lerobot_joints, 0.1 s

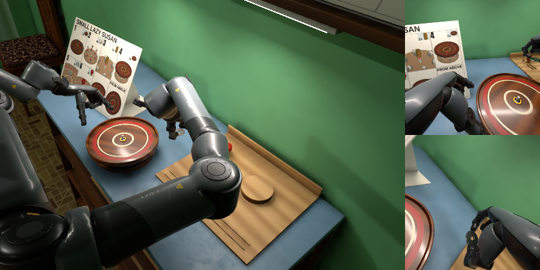R joints 85 29 -73 85 -124 66 -121, 561 135 106, 3 2 -100, 93 35 4, 16, tips 17 24 108, 26 67 109, 6 45 64, -13 42 57. L joints 56 140 -107 140 12 5 116, 380 385 99, 14 -48 -86, -94 -35 4, 69, tips 17 13 122, 29 -101 125, 6 -44 75, -13 -40 66. Torso joints 630. Base. Camera 126 -526 776, 47 59 -65, 80 -60 4
{"right_j1.pos": 85.1, "right_j2.pos": 28.7, "right_j3.pos": -72.9, "right_j4.pos": 84.6, "right_j5.pos": -123.7, "right_j6.pos": 66.0, "right_j7.pos": -121.3, "right_grip.pos": 16, "right_thumb_x.pos": 16.7, "right_thumb_y.pos": 23.6, "right_thumb_z.pos": 107.9, "right_index_x.pos": 25.8, "right_index_y.pos": 66.9, "right_index_z.pos": 109.2, "right_middle_x.pos": 5.6, "right_middle_y.pos": 45.0, "right_middle_z.pos": 63.5, "right_ring_x.pos": -13.5, "right_ring_y.pos": 42.2, "right_ring_z.pos": 56.6, "left_j1.pos": 56.2, "left_j2.pos": 140.3, "left_j3.pos": -106.6, "left_j4.pos": 139.9, "left_j5.pos": 12.1, "left_j6.pos": 4.9, "left_j7.pos": 115.9, "left_grip.pos": 72, "left_thumb_x.pos": 16.7, "left_thumb_y.pos": 13.1, "left_thumb_z.pos": 121.8, "left_index_x.pos": 28.5, "left_index_y.pos": -100.9, "left_index_z.pos": 125.1, "left_middle_x.pos": 5.6, "left_middle_y.pos": -43.9, "left_middle_z.pos": 74.9, "left_ring_x.pos": -13.1, "left_ring_y.pos": -40.1, "left_ring_z.pos": 66.3, "t1.pos": 630.2, "forward.pos": 0.0, "left.pos": 0.0, "turn_left.pos": 0.0}

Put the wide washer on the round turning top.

{"right_j1.pos": 86.9, "right_j2.pos": 23.8, "right_j3.pos": -73.3, "right_j4.pos": 86.8, "right_j5.pos": -125.8, "right_j6.pos": 70.2, "right_j7.pos": -114.7, "right_grip.pos": 1, "right_thumb_x.pos": 17.8, "right_thumb_y.pos": 27.4, "right_thumb_z.pos": 105.8, "right_index_x.pos": 25.7, "right_index_y.pos": 59.9, "right_index_z.pos": 105.8, "right_middle_x.pos": 5.6, "right_middle_y.pos": 45.1, "right_middle_z.pos": 63.5, "right_ring_x.pos": -13.3, "right_ring_y.pos": 41.4, "right_ring_z.pos": 57.1, "left_j1.pos": 56.4, "left_j2.pos": 140.2, "left_j3.pos": -106.8, "left_j4.pos": 139.9, "left_j5.pos": 12.1, "left_j6.pos": 4.8, "left_j7.pos": 115.8, "left_grip.pos": 72, "left_thumb_x.pos": 16.6, "left_thumb_y.pos": 13.0, "left_thumb_z.pos": 121.8, "left_index_x.pos": 28.5, "left_index_y.pos": -105.0, "left_index_z.pos": 123.2, "left_middle_x.pos": 5.6, "left_middle_y.pos": -43.3, "left_middle_z.pos": 74.6, "left_ring_x.pos": -13.4, "left_ring_y.pos": -40.9, "left_ring_z.pos": 65.5, "t1.pos": 630.4, "forward.pos": 0.0, "left.pos": 0.0, "turn_left.pos": 0.0}
